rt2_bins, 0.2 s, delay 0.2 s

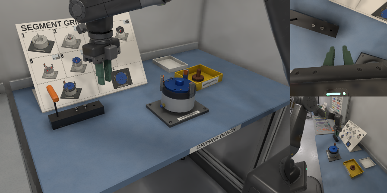R 584 319 127, 0 0 -100, 38 -92 0, 20. Base. Camera -38 579 459, 72 -48 -51, -55 -84 1

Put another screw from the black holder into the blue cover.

0 135 146 114 128 128 208 209 128 128 128
